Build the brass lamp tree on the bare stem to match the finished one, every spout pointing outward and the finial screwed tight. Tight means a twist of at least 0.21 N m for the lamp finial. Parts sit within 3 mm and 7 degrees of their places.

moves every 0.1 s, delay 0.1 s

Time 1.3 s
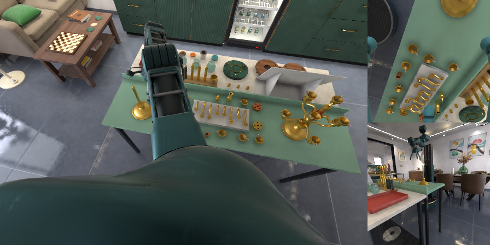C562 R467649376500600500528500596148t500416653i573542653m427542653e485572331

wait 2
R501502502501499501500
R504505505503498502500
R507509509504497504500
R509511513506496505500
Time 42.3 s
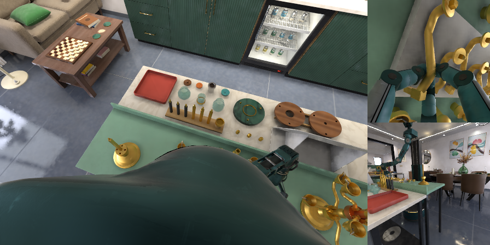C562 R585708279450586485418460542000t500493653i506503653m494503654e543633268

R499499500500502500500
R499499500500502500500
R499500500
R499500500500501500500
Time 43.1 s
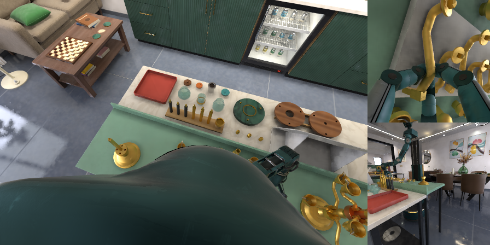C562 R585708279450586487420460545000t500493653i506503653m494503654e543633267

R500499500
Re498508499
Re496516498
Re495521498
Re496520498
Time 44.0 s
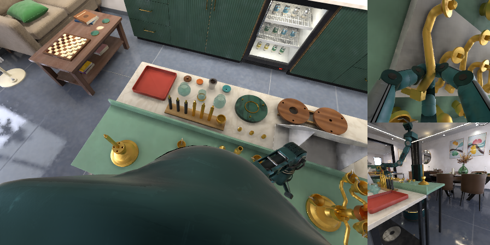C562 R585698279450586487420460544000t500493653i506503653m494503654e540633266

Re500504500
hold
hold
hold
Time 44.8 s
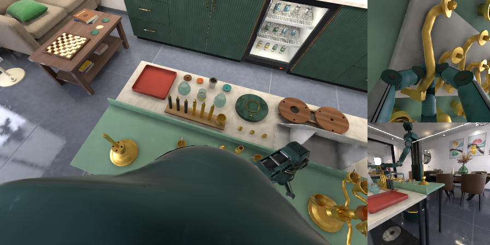C562 R585696279448584487421457543000t500493653i506503653m494503654e541634266

R500500500501498507500
R500500500501498508500
R500500500501498508500
R500500500501497508500
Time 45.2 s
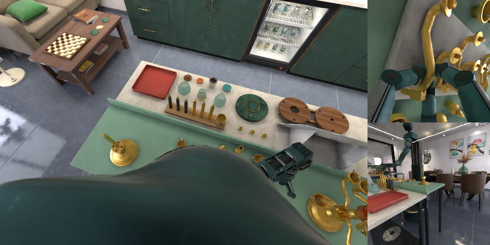C562 R584696279440579486424449541000t500493653i506503653m494503654e546631268

R501500500501497508500
R500500500501498508500
R500501500501498507500t500513493i483490489m518490488
R500501500501498507500t500515491i480489486m520488485
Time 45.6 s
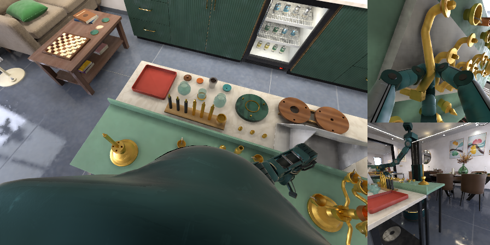C562 R584696279431571485429440537000t500493653i506503653m494503653e552626269

R500500500501498506500t500510494i485492490m515491490
R500500501501499505500t500511494i484491490m516491490
R500501501501499504500t500512493i483490488m518490488
R500500500500499503500
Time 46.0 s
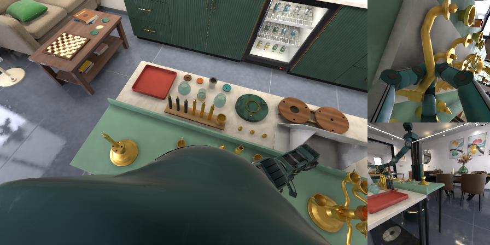C562 R584696279426565484434433535000t500493652i506503653m494503653e559620271

Rt500514492i481489487m519489487
Rt500515492i480489486m520488486
hold
hold
R499500501
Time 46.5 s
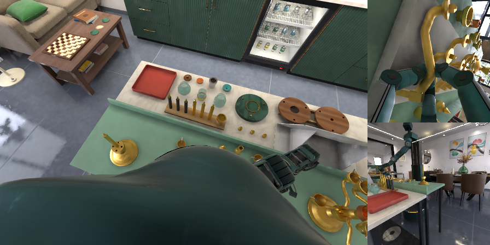C562 R584696279425564483435432534000t500493652i506503653m494503653e562617273

R498500501
R497500501
R496500501
R496500501
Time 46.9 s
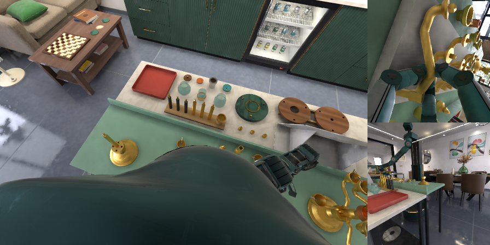C562 R583696279425564484435432534000t500493652i506503653m494503653e560618272

R498499501
Rt500516490i478487484m523487483
Rt500518489i475486482m525486481
R499500500t500520487i473485479m527484478
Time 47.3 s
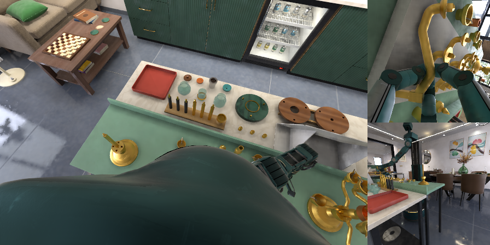C562 R582696280425564484435432534000t500493652i506503653m494503653e559620272

Rt500521486i472484477m528484477
hold
R500500500
R501501499t500521487
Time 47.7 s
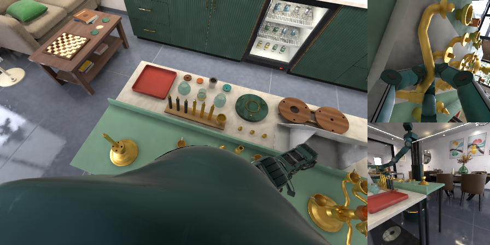C562 R582696280425564484435432534000t500494652i506503653m494503653e559620272

R501502499501500499500
R501502499
R500501500502501498500
R500500500502501497500
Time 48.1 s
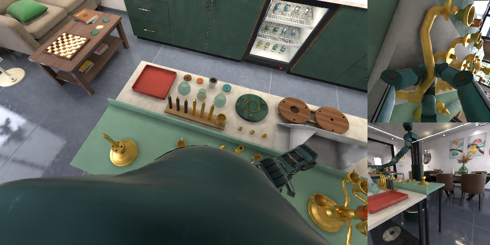C562 R582697279425564484435432534000t500494652i506503653m494503653e558620272

R499500500502501497500
R500500500502501497500
R500500500502501497500
R500500500502501497500
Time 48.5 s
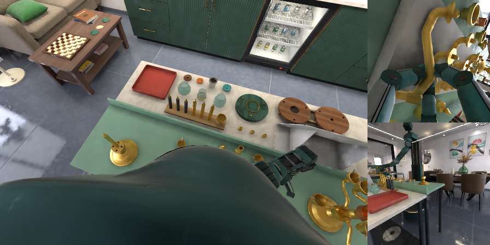C562 R582697280428568487432434533000t500494652i506503653m494503653e554624269

R500500499502501497500
R501499499503501496500
R501499498503501495500
R501500498503501495500
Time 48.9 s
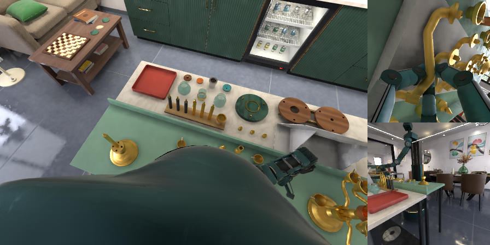C562 R583697279431572490429437531000t500494652i506503653m494503653e550628267

R500500499503501495500
R500500499504501495500
R501499499504502494500
R501499499504502494500
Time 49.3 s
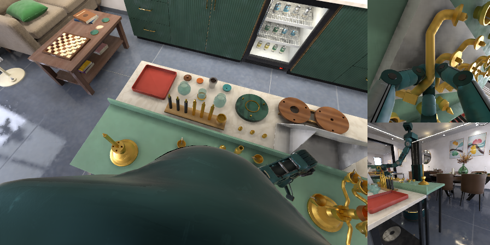C562 R583697279437577495425441530000t500494652i505503653m494503653e545632264

R501500499504502494500
R501500498504501494500
R501499498503501494500
R500499499503501495500
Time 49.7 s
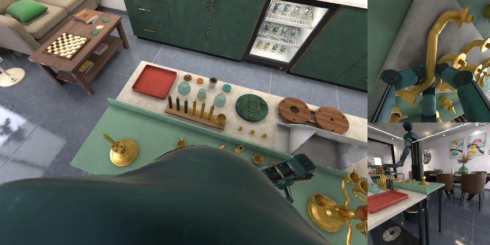C562 R584697279444583501421446528000t500494652i505503653m494503653e540635261

R500500499504502495500
R500500499504502495500
R500499498503501496500
R500500499502501497500
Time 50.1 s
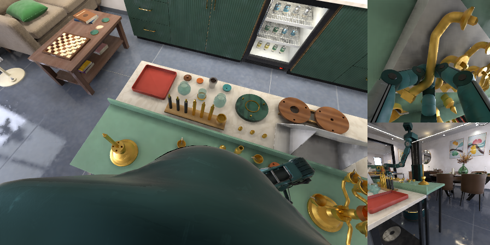C562 R584697278450586507418450527000t500494652i505503653m494503653e536638259

R500500499502501497500
R500500500502501496500
R500500499502500497500
R500500499501500498500
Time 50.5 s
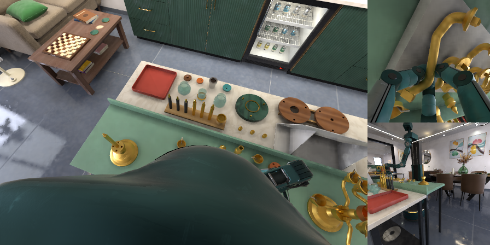C562 R584698278455589510416454527000t500494652i505503653m494503653e532639258

hold
hold
hold
R500499500499499501500
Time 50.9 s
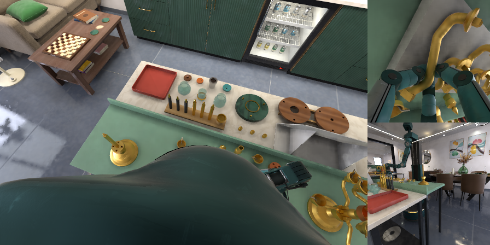C562 R584698278456589511415455527000t500494652i505503653m494503653e531639257

R500499501498499503500
R500499501498498504500
R500499501498498505500
R500499500497497506500
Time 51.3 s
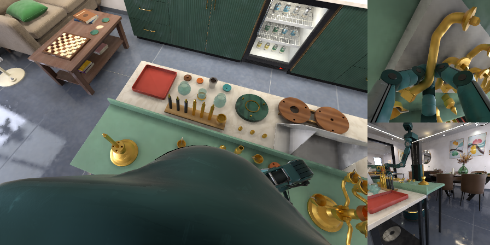C562 R584697278452588508416452526000t500494652i505503653m494503653e534639258

R501499500496497506500
R500499500496496507500
R500499500496496507500
R500500501495497507500
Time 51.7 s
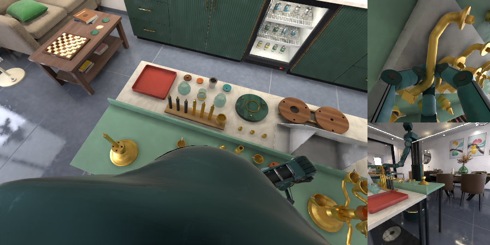C562 R584697278444583501420445525000t500494652i505503653m494503653e539636260

R500500501495497507500
R500499501496497506500
R501499500497496506500
R500499500497497505500
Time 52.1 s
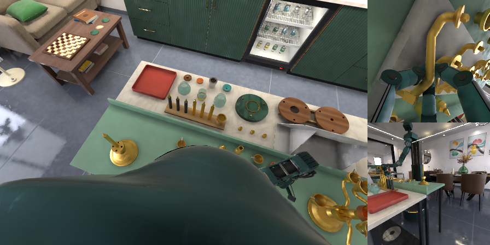C562 R584697278436577493424440525000t500494652i505503653m494503653e545632264

R500499500497498504500
R500499500498498504500
R500500500498498503500
hold
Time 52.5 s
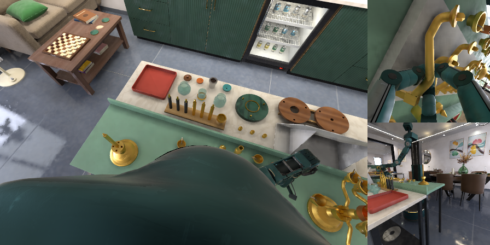C562 R584696278432572488428435524000t500494652i505503653m494503653e550629266

R500500500
hold
hold
R500500500500498500500
R499500500500495500500
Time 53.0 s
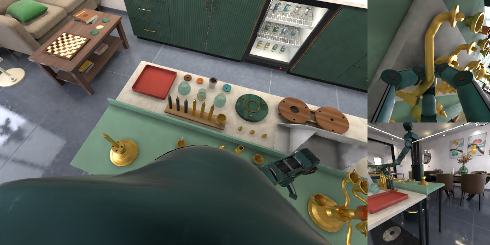C562 R584696278432572487428435525000t500494652i505503653m494503653e551628267

R498500501500493500500
R497500501500492500500
R498499500500493500500
R499499500500495500500
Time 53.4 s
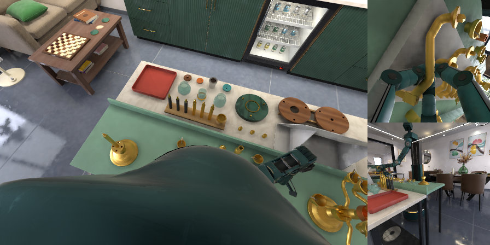C562 R583697277433572479426435516000t500494652i505503653m494503653e549629268

R500500500500497500500
R500500500
hold
hold
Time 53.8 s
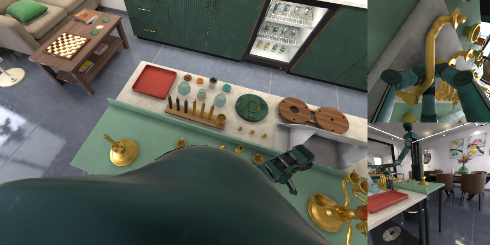C562 R583696277434572478425435514000t500494652i505503653m494503653e549629268

R498500500
R498500500500499500500
R498501500
R499503500500499500500
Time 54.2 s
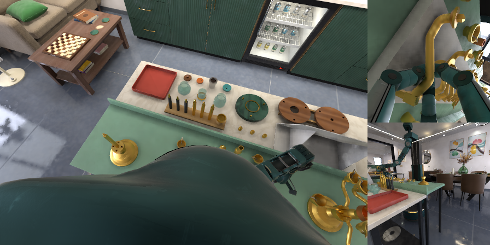C562 R582697277434572477425435514000t500494652i505503653m494503653e548629268

R499504500
R500504500
hold
hold
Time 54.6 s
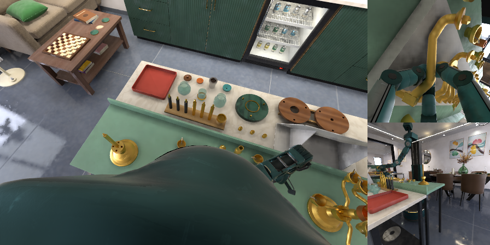C562 R582698277434571477425435513000t500494652i505503653m494503653e548629268

hold
R501500500500501500500
R501501499500502500500
R502501499500503500500
